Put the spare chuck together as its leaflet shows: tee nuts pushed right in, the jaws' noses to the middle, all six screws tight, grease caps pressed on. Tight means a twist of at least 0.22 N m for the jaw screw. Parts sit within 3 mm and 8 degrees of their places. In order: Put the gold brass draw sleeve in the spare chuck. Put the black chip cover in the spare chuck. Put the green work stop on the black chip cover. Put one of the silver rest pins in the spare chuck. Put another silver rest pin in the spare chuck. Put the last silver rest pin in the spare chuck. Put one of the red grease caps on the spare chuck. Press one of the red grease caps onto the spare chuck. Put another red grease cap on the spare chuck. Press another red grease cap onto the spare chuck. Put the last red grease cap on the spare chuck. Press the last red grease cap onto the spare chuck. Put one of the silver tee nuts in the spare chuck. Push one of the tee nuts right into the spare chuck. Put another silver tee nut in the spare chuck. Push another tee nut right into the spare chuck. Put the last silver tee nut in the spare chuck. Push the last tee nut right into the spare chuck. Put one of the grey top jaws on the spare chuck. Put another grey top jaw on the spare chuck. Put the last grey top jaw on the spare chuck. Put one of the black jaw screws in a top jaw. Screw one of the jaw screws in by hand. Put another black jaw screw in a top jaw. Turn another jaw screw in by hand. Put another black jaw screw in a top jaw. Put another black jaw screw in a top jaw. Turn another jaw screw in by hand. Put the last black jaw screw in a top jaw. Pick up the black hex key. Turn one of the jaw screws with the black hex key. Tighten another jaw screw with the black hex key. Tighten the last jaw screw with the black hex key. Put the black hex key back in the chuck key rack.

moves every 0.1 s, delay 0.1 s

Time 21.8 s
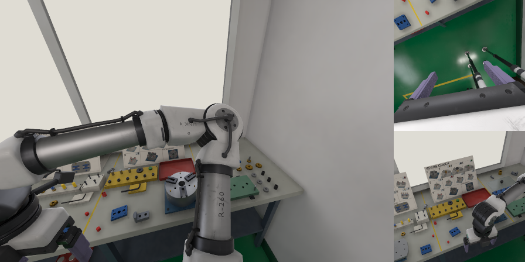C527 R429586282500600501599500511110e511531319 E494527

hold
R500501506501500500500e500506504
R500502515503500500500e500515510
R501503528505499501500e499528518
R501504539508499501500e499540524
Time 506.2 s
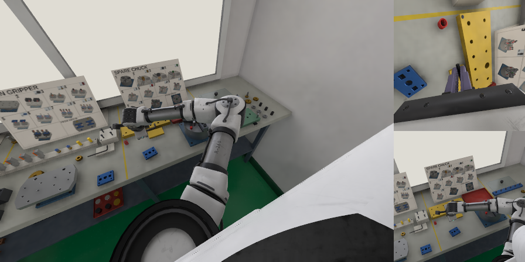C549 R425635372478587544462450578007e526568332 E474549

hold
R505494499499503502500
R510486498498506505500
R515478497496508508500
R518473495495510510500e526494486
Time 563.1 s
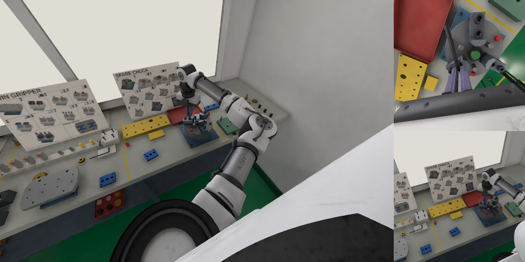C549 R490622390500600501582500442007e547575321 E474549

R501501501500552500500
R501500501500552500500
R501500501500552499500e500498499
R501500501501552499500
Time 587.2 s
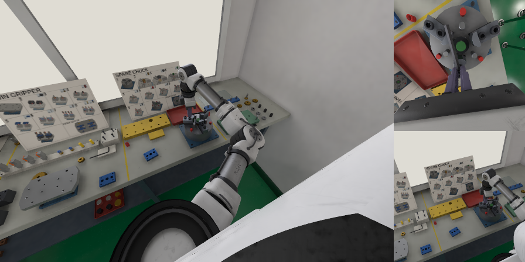C549 R491621390500600500503500400007e543592322 E474549

R501502501500542499500e515454495
R502502500500531500500
R503502500500518500500
R501503500500507500500
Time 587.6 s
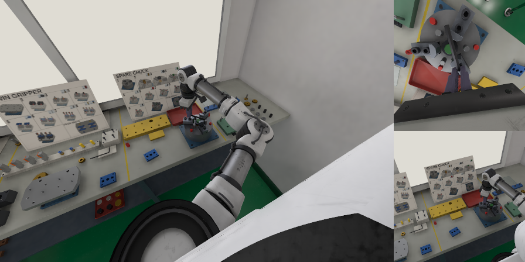C549 R491622389500600500458500409007e546582321 E474549

hold
R501502500
R501500500
R501500500500503499500
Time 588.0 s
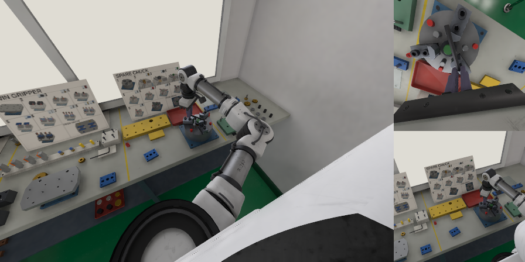C549 R491622389500600500457500410007e546582321 E474549

R501500501500506499500
R501500501500508500500
R501500500500507500500
R501500500500505499500
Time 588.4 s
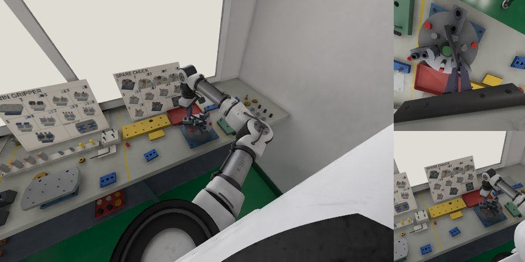C549 R491622389500600499449500414007e546583321 E474549

R501500500500504499500
hold
hold
R502500500500496500500
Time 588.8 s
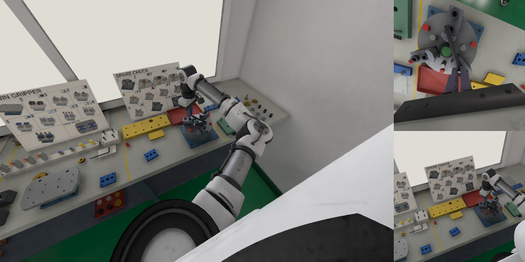C549 R491622389500600499446500416007e546583321 E474549

R501499500500493500500
R501497501500494499500
R500494501
R500491500e501489500
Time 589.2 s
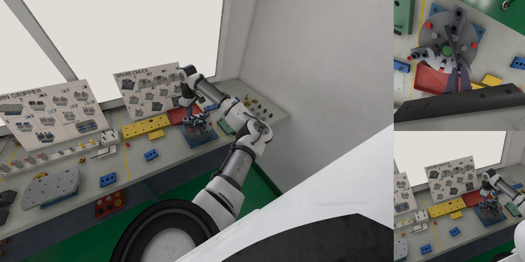C549 R491621389501600499452499412007e546582321 E474549

R500491500501500500500
R500494500e502491499
hold
hold
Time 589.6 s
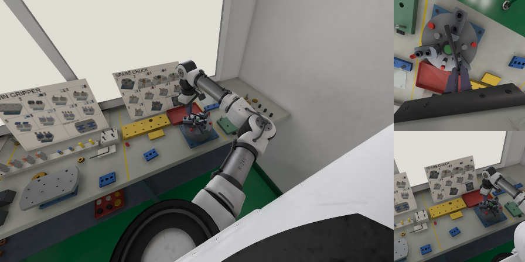C549 R491618389501600500452500412007e546578321 E474549

hold
R500500500500490500500
R500500500500478500500
R500500500500464500500e500498500
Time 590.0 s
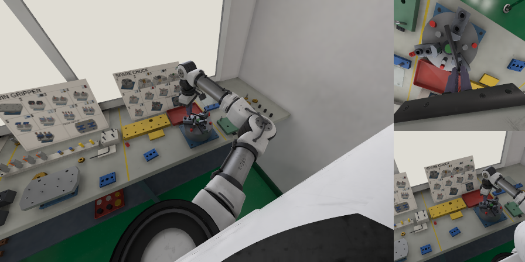C549 R491618389501600500466500406007e546578321 E474549

R500500500500455500500
R500500500500450500500
R500500500500449500500e500498500
R500500501500449500500
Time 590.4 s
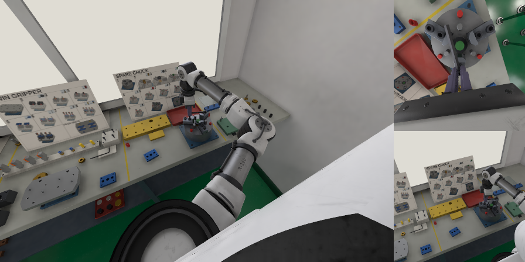C549 R491619390500600500534500406007e546578321 E474549

R500500500500449500500e500496500
R500500500500448500500
R500499500500448500500
R500500500500449500500e500499500
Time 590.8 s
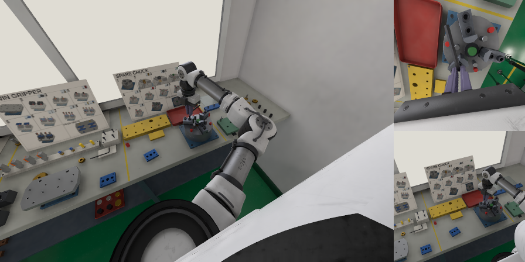C549 R490619390500600501589500454007e546578321 E474549

R500500500500449500500
R500500500500449500500e501497500
R500500500500449500500
R500500500500448500500e501498500
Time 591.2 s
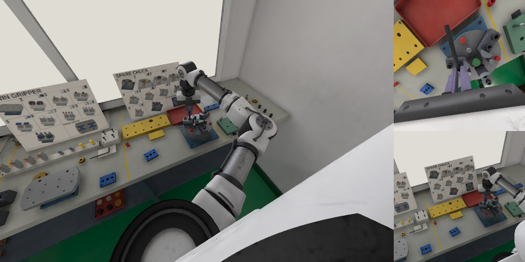C549 R490619390499600500593500535007e547576321 E474549

R500500500500448500500
R500500500500449500500
R500500500500449500500e500498500
R500500500500449500500
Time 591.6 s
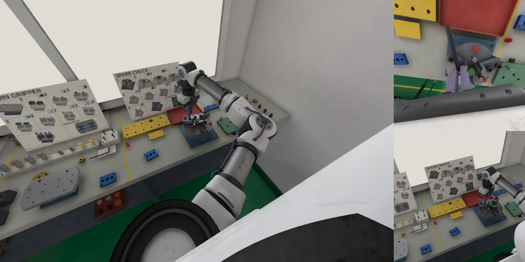C549 R490619390499600500552501585007e546577321 E474549

R500500500501448500500
R500500500501448500500e501499499
R500500500500449500500
R500500499500449500500e500497500
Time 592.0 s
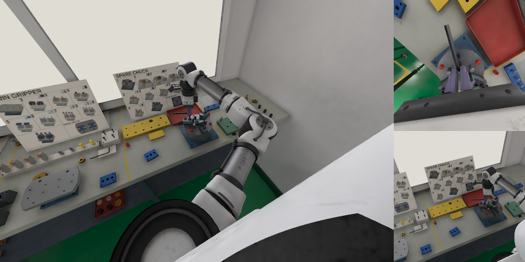C549 R490619390499600500480500598007e547576321 E474549

R500500500500449500500
R500499500500448500500
R500500500500448500500e500498500
R500500500500449500500
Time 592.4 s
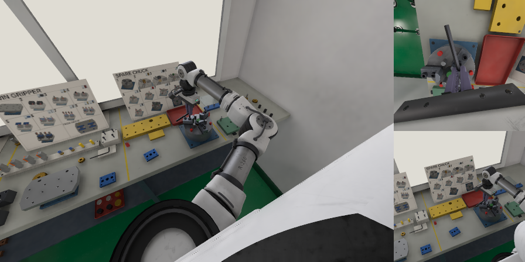C549 R490619389500600499414500551007e547576321 E474549

R500500500500451500500
R500500500500459500500e500500500
R500500500500470500500
R500500500500484500500
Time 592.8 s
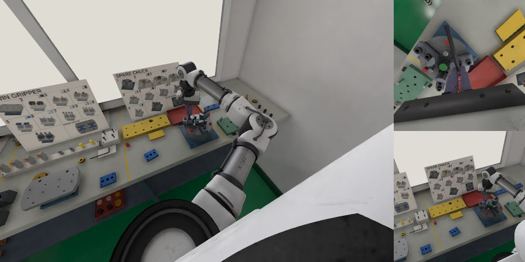C549 R490619389500600499400500503007e547576321 E474549

R500500500500494500500
hold
hold
R500501500500493500500
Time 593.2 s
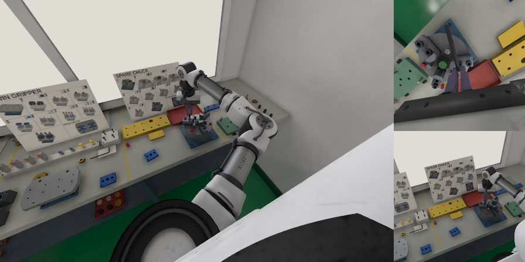C549 R490619389500600499400500497007e547576321 E474549

R499502500500486500500
R499503501500489500500
R499503500
R500503500500499500500
